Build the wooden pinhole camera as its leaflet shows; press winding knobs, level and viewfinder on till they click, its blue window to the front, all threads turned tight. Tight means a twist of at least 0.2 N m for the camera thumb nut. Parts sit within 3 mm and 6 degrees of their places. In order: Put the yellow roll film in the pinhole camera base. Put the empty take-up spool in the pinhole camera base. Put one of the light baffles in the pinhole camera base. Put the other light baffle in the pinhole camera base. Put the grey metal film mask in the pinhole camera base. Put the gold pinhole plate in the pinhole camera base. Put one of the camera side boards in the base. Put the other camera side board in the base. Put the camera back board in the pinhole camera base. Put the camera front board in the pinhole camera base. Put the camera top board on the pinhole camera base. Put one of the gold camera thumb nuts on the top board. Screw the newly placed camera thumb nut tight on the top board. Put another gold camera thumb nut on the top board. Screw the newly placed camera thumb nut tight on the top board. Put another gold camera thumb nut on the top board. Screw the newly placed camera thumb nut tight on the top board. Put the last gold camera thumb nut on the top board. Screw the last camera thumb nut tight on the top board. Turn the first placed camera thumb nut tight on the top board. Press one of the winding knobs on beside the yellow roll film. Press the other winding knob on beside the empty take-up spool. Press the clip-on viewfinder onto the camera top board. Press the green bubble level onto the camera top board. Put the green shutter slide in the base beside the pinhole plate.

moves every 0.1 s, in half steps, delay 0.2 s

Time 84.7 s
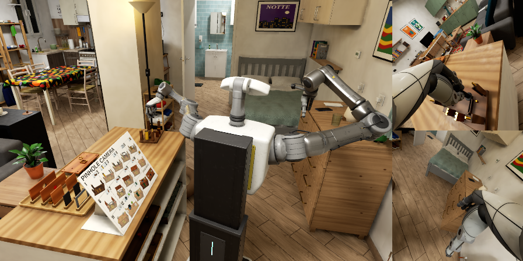C524 R650617572500600500544500590104t509490633i525612635m507613635r489613631e691604491 L416666670498600490583507555003t517461634i526441635m506442635r489453560e487628617

L501530494t495490496i498507497m500504498
L501514494t495490497
Lt495490497
Lt495489497i498506498
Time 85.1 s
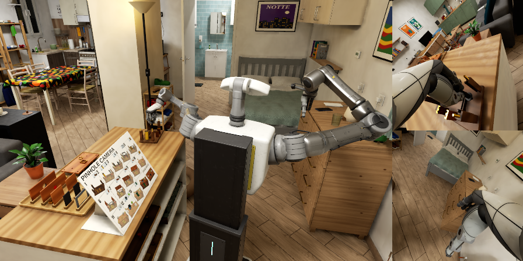C524 R650617572500600500544500590104t509490633i525612635m507613635r489613631e691604491 L416676670498600491583506555004t516462634i526442635m507442635r489453560e487634616

L500496497t495489496
Lt495489496
L500500497t495489496
L499504496t495490496
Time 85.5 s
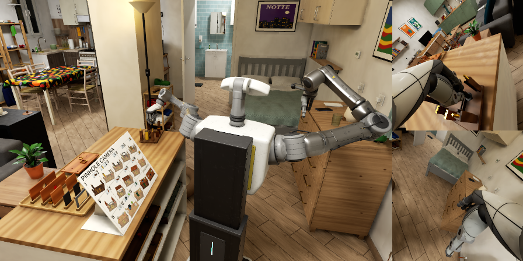C524 R650617572500600500544500590104t509490633i525612635m507613635r489613631e691604491 L416676670498600491583506555004t517462634i526441635m507442635r489453560e488635616

L499506496t495490496
L499506496t495490497
L500506497t495489497
L500504497t495489497
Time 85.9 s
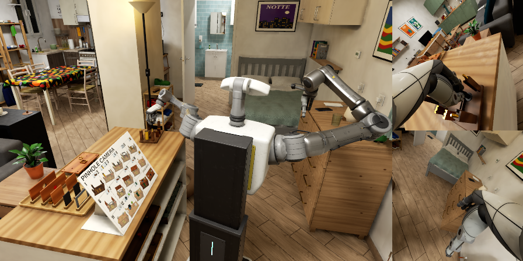C524 R650617572500600500544500590104t509490633i525612635m507613635r489613631e691604491 L416677670498600491583506555004t517462633i525441635m507442635r489453560e487635616

Lt495489497
Lt495489496
Lt495489496
Lt495489496
Lt495489497
Lt495489497
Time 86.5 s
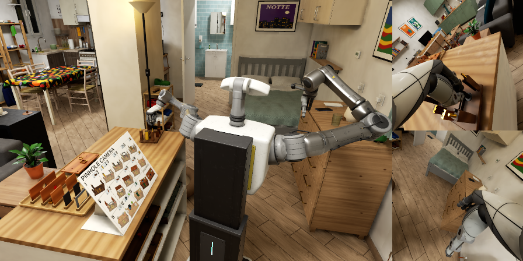C524 R650617572500600500544500590104t509490633i525612635m507613635r489613631e691604491 L416678670498600491583506555004t517462634i525441635m507442635r489453560e487636616

Lt495489497
Lt495489496
Lt495489496
Lt495489496
L500502497t495490496
L500506497t495490496
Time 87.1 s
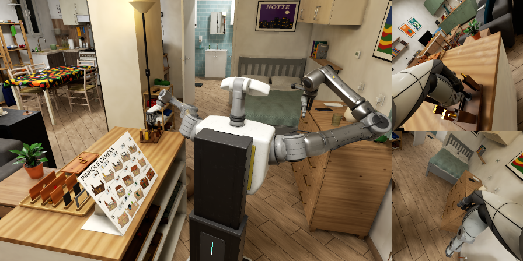C524 R650617572500600500544500590104t509490633i525612635m507613635r489613631e691604491 L416678670498600491583506555004t517462634i525441635m507442635r489453560e487636616

L499508496t495489497
L501508494t495489497
L502508496t495489497
Lt495489496
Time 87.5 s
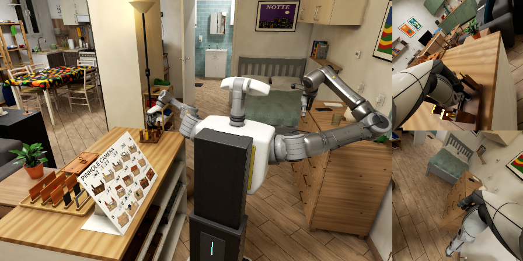C524 R650617572500600500544500590104t509490633i525612635m507613635r489613631e691604491 L416680670498600491583506555004t516462634i525441635m507442635r489453560e487637616

Lt495489496
Lt495489496
Lt495490497
Lt497495499i499503499m500502499
Lt500500501i500501500m500501500
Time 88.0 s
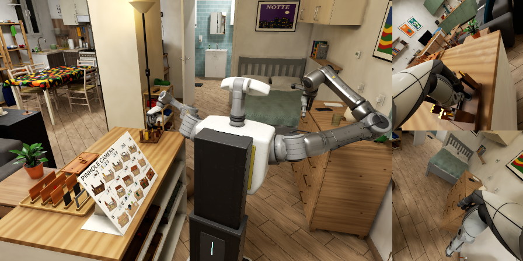C524 R650617572500600500544500590104t509490633i525612635m507613635r489613631e691604491 L416681670498600491583506555004t517462633i525441635m507442635r489453560e487637616

Lt500500499i500499500m500499500
Lt500500499m500499500
Lt500501500i500499500m500498500
Lt500501500i500499500
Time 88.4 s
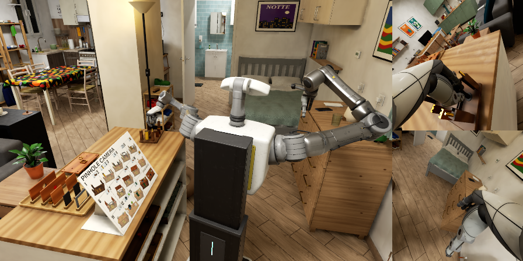C524 R650617572500600500544500590104t509490633i525612635m507613635r489613631e691604491 L416681670498600491583506555007t516464634i526440636m507441636r489453560e487637616

Lt499505500i500494500m500494500
Lt499508500i500488500m500488500r500502505
Lt498511500i500487500m500486500
Li500491500r500501506
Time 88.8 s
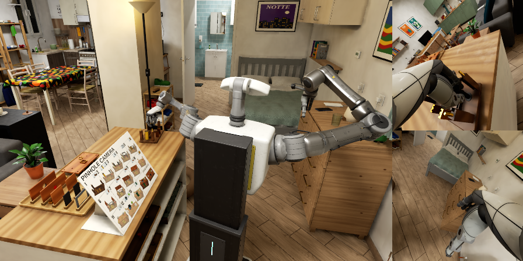C524 R650617572500600500544500590104t509490633i525612635m507613635r489613631e691604491 L416681670498600491583506555015t516467634i526436635m507437635r489453560e487637616

Lt499503500r500501506
Lr500501505
L500482497t500499501
L500458497r500501502
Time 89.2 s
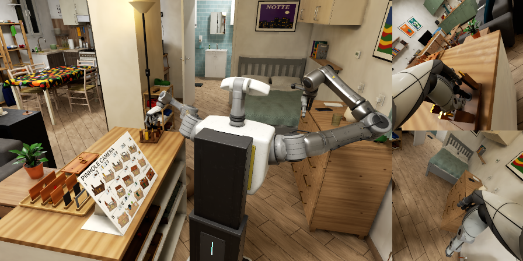C524 R650617572500600500544500590104t509490633i525612635m507613635r489613631e691604491 L416681670498600491583506555034t514475634i526425636m507425636r489456569e487637616

L499434496t500499500
L501422494
L502416496e497450507
L500414497e492446506
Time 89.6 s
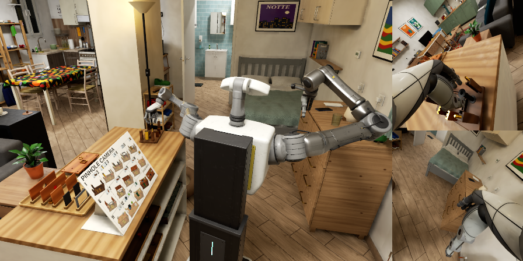C524 R650617572500600500544500590104t509490633i525612635m507613635r489613631e691604491 L416672670498600491583506555033t514474634i526425636m507424636r489457571e487634616

L500418497e487448506
L499428496
L500448497
hold
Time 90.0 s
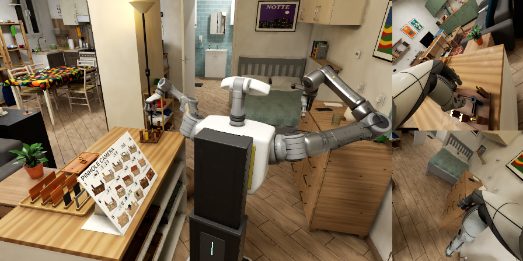C524 R650617572500600500544500590104t509490633i525612635m507613635r489613631e691604491 L416656670498600491583506555033t515474634i526425636m507424636r489457572e487624617

hold
hold
L502498496
hold
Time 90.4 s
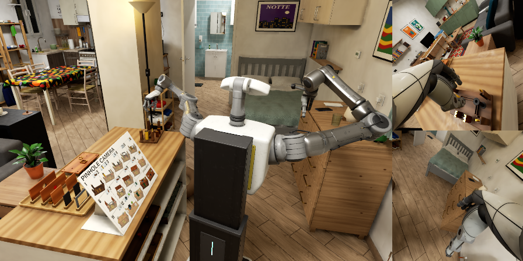C524 R650617572500600500544500590104t509490633i525612635m507613635r489613631e691604491 L416651670498600491583506555033t515474634i526425636m507424636r489457572e486620617

hold
Lt500501500i500498500m500501499
Lt498508502i498489502m499510494
Lt496521502i496476502m499523476
Lt495528500i495470499m500524461
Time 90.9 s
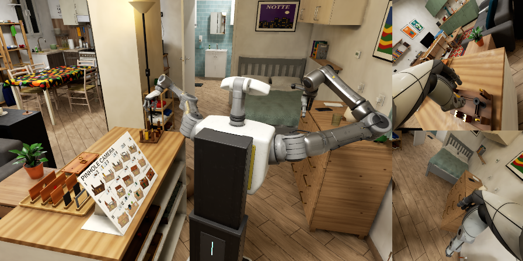C524 R650617572500600500544500590104t509490633i525612635m507613635r489613631e691604491 L416651670498600491583506555034t514474634i526424636m507425635r489457572e486620617

Lt496526497i494476497m500516457
Li498488497m501504473
Li496496498m501500488
Lm500500496
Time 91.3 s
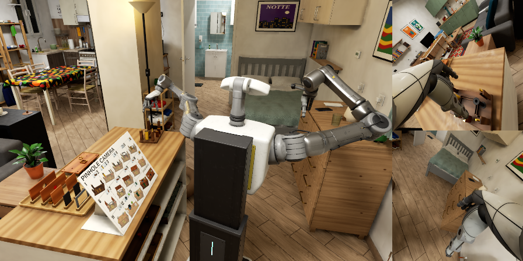C524 R650617572500600500544500590104t509490633i525612635m507613635r489613631e691604491 L416651670498600491583506555065t510503635i520392636m506452594r489457572e486620617

hold
L495498482502502499500t501496501i500501500
L485498454500504497500t501492501i500504500
L477496421500508497500t502490500i500506499
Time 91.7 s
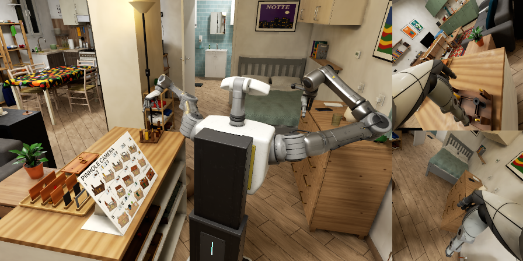C524 R650617572500600500544500590104t509490633i525612635m507613635r489613631e691604491 L416651670498600491583506555071t509510633i516392636m506453581r489457572e486620617

L471496399500512500500t502490500i500504499e560540499
L467498386500512500500t502491500i500504498e555536495
L465498383500512500500t502491500i500505499e541526496
L463498384500512500500t502490500i500507500e527522496
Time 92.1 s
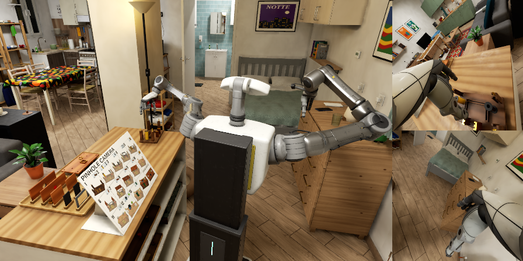C524 R650617572500600500544500590104t509490633i525612635m507613635r489613631e691604491 L411651657500600492586504550055t511498634i516401636m506453581r489457572e496626617

L462498385500512500500t502490500i500509500e515518497
L464498386499512498500t502490500i500510500e506510498
L463498384499512498500t502491500i500511500e497506500
L463498384500512500500t501492500i499511500e491496501
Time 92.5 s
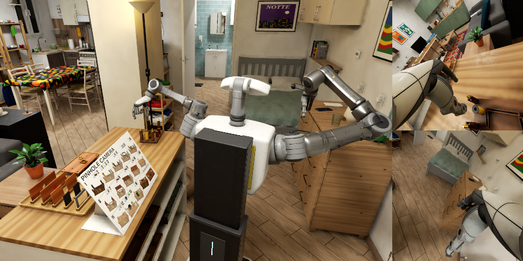C524 R650617572500600500544500590104t509490633i525612635m507613635r489613631e691604491 L404651634500600494591503542039t513486634i517409636m506453581r489457572e502630616

L462498385500512500500t501493500i500511500
L463498387499512498500t501493500i500511500
L463498384499512498500t501493500i500506500
L463498384502512499500t501497500i500504500
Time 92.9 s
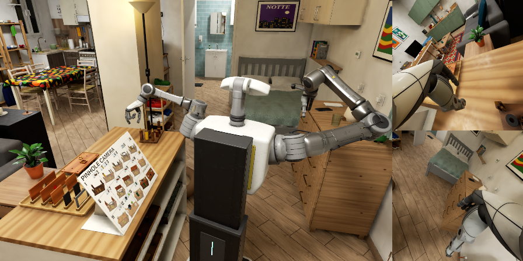C524 R650617572500600500544500590104t509490633i525612635m507613635r489613631e691604491 L396651611500600495594501534022t514476634i516423636m506453581r489457572e500629617

L463498387502512499500t501497500
L463498387502512499500t500497499i500506498m500500499r500500499
L464498386499512498500t500500501i500501500r500499500
L464498386500512500500t500500501
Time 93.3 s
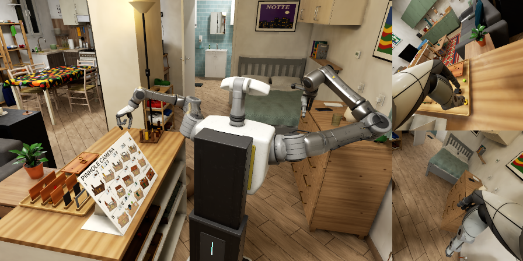C524 R650617572500600500544500590104t509490633i525612635m507613635r489613631e691604491 L389651588502600495597500525012t515470634i517429636m506453581r489457572e490623617

L464498386502512499500m500500501e413450483
L464498386502512499500t500499500
L464498386500512497500
L464498386500512497500
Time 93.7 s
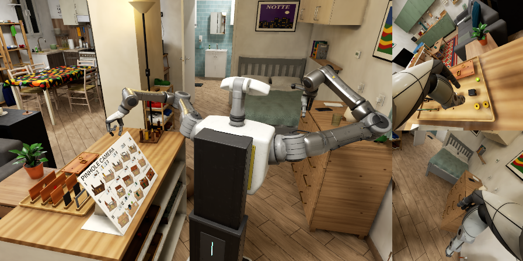C524 R650617572500600500544500590104t509490633i525612635m507613635r489613631e691604491 L381651565502600496599499517011t515469635i517430636m506453580r489456571e473614615

L464498386502512499500
L464498386502512499500
L464496386502512499500
L464496386502512499500
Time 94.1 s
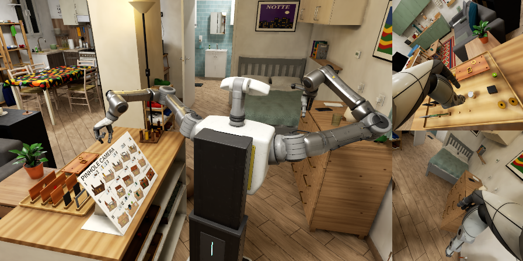C524 R650617572500600500544500590104t509490633i525612635m507613635r489613631e691605491 L374651543504600497600496508011t515469635i517430636m506453581r489456572e450604606

L464498386502512499500
L464498386502512499500
L465498388503512500500
L464498386501512502500
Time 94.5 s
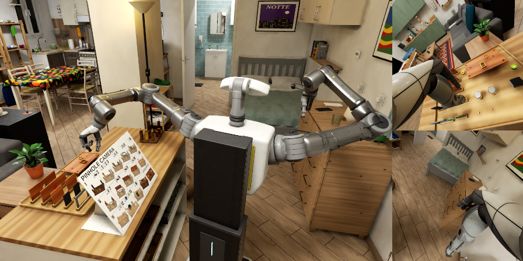C524 R649617572500600500544500590104t509490633i525612635m507613635r489613631e691605491 L366651520505600497600495499011t515469635i517430636m506453581r489456572e429597589

L465498388500512500500
L465498388502512499500
L465498388502512499500
L467510394502510499500r500501500
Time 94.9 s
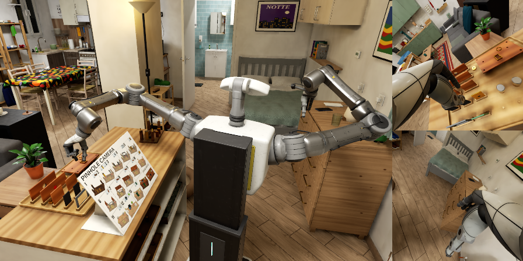C524 R649617572500600500544500590104t509490633i525612635m507613635r489613631e691605491 L358651497506600498599494490011t515469635i517430636m506453581r489456572e414592567

L470530409501508502500
L479552434501506502500
L489566464
L496572488498502501500
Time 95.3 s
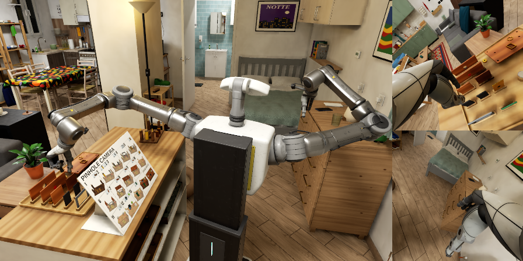C524 R650617571500600500544500590104t509490633i525612635m507613635r489613631e691605491 L352654476508600499598492482011t515469635i517430636m506453581r489457572e405589544

L499570498
L500552500
L502524499
L502506499
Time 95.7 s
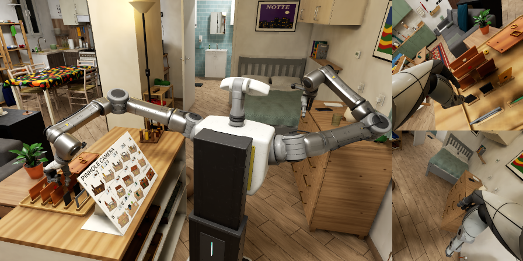C524 R650617572500600500544500590104t509490633i525612635m507613635r489613631e691605492 L350668472507600499598493480011t515469635i517430636m506453581r489457572e403591536

hold
L500498497
L500508497
L502526496500498500500
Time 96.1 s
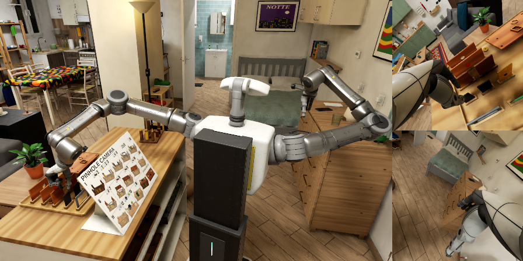C524 R650617572500600500544500590104t509490633i525612635m507613635r489613631e691605492 L350671472507600498598493480011t515469635i517430636m506453581r489457572e402592536

L502540496
L500542497
L500530497
L502514499
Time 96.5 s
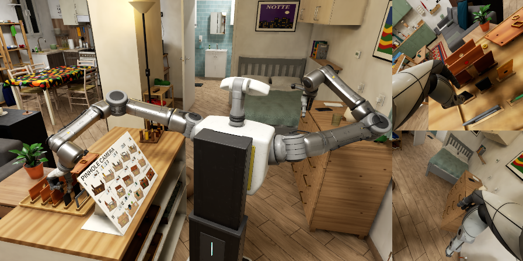C524 R650617572500600500544500590104t509490633i525612635m507613635r489613631e691605492 L350677472507600499598493481011t515469635i517430636m506453581r489457572e402593534

hold
hold
hold
Lt501495500i500505500
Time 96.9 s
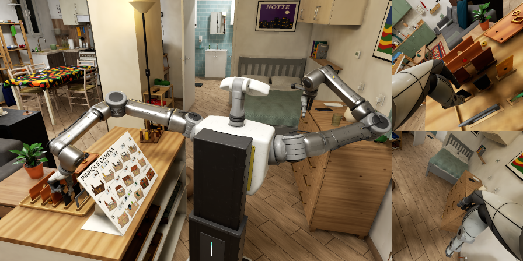C524 R650617572500600500544500590104t509490633i525612635m507613635r489613631e691605492 L350680472507600498598493481011t515469635i517430636m506453581r489457572e402594533

Lt501493500i500506500
Lt501494500i500507500
Lt501494500i501507500
Lt501494500i501507500
Lt501494499i501507499
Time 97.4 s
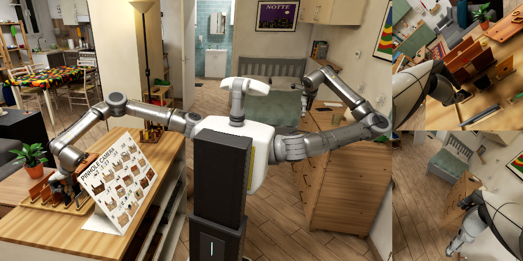C524 R650617572500600500544500590104t509490633i525612635m507613635r489613631e691605492 L350680472507600498598493481002t516463635i517436636m506453581r489457572e402594533

L500488497
L500468497t501487495i502514494m500500498r500499498
L500444497t503475489i505525488m500500496r500500497
L500424497t504467483i507533482r500500497
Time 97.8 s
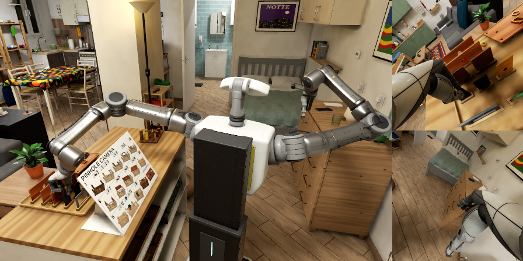C524 R650617572500600500544500590104t509490633i525612635m507613635r489613631e691605492 L350679472507600498598493481000t517458635i518442636m506453581r489457572e402594534

L500410497t504468484m500500497r500500497
L500402497t504469484m500500497r500500497
L502410496t504469485m500500497r500500497
L502422496t504469485i507533482m500500497r500500497
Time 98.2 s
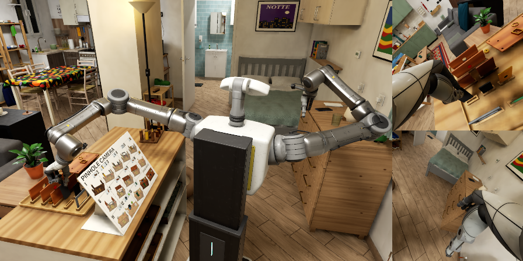C524 R650617572500600500544500590104t509490633i525612635m507613635r489613631e691605492 L350665472507600498598493481000t517456634i518443636m506453576r489457568e403591538

L499446496t503469485m500500497r500499497
L499474496t504469485m500500497r500499497
Lt504469485m500500497
Lt503469485m500500497r500499498
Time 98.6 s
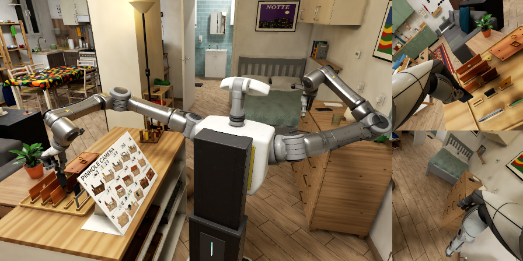C524 R650617572500600500544500590104t509490633i525612635m507613635r489613631e691605492 L350649472507600498598493481000t517456634i518443636m507453572r489456564e404589540

Lt503469485m500499498
Lt503469485m500499498r500499499
L502500503501502502500t503469485m500499499r500498499
L512500528500508500500t503469485
L524498556498514501500t503469485
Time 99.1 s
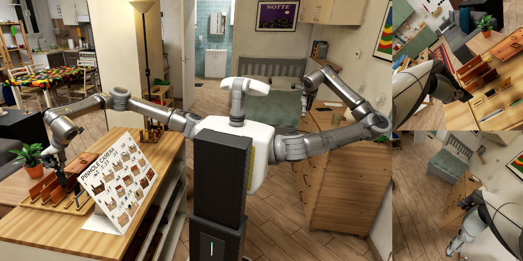C524 R650617572500600500544500590104t509490633i525612635m507613635r489613631e691605492 L350648472507600498598493481000t517456634i518443636m507452569r489455561e404589539

L537498584498520501500t503469485
L544498601498524501500t503469485
L547498609497528500500t503469485e533514596
L547498609497528500500t503469485e538518596
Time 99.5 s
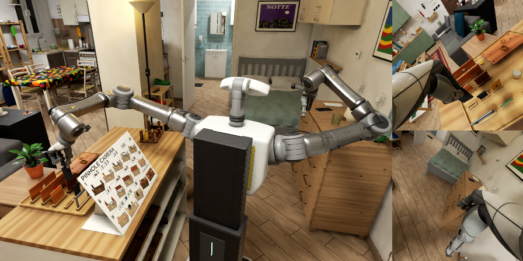C524 R649617571500600500544500590104t509490633i525612635m507613635r489613631e691605492 L354648482506600497596494473000t517456634i518443636m507452568r489453560e406589549

L546500607497528500500t503469485e542524595
L547500609499528498500t503469485
L547498609499528498500t503469485
L547498609498528501500t503469485
